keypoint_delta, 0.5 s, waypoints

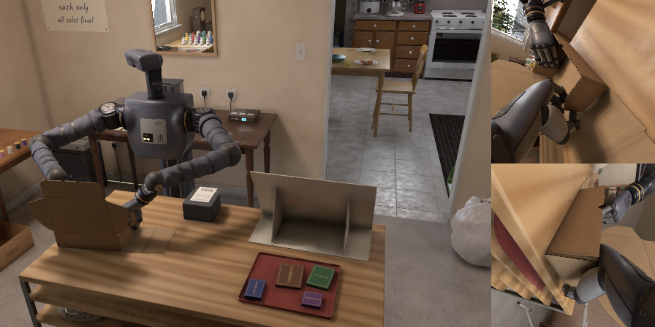R -683 920 1381, -15 69 -71, 97 -3 -24, 32, tips 15 23 124, 21 71 126, 5 70 126, -12 71 122, -27 73 109. L -451 915 1351, -7 94 -33, 98 0 -20, 0, tips 18 -40 106, 19 -56 107, 6 -45 62, -10 -43 56, -22 -42 51. Base. Camera 945, -1 43 90, 100 3 0

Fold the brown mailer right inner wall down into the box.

R496515500503494495495495497t500500500i500498499m499501499r500501500l500501500 L499504499522499496478500505t498519501i498482501m500502511r500503507l501502507 B500500500
